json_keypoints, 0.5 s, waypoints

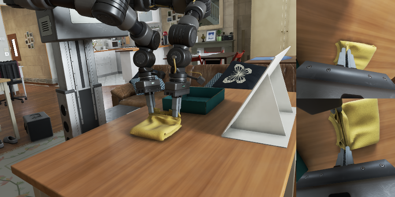R 370 66 63, 19 -9 -98, 19 -97 13, 3. L 481 85 62, -3 -14 -99, 18 -98 13, 4. Base. Camera 1032 -541 338, -72 65 -24, 68 73 -8
{"right": {"points": [347.1, 76.8, 180.0, 368.3, 77.0, 61.3, 372.6, 54.2, 64.3]}, "left": {"points": [485.5, 101.2, 180.7, 483.6, 73.2, 63.4, 479.3, 96.4, 60.4]}, "base": [0.0, 0.0, 0.000]}

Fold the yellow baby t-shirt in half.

{"right": {"points": [346.1, 77.8, 176.6, 368.3, 76.0, 58.2, 372.1, 55.9, 61.0]}, "left": {"points": [484.0, 102.3, 177.7, 482.9, 74.7, 60.4, 479.1, 95.3, 57.5]}}
